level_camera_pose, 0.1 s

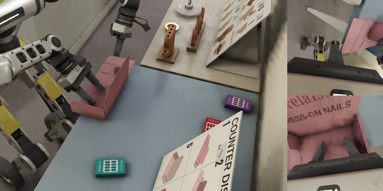R -135 728 680, 62 76 -20, -31 0 -95, 56. L -84 760 921, -24 84 -49, -26 -55 -80, 0. Base. Camera 753, 2 73 68, 100 -3 0
R466682420562576480469500405056 L479690480476584451474445420000 B500500500

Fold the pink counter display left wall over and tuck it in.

R466684420566572479469500405056 L479691480476581447475442423000
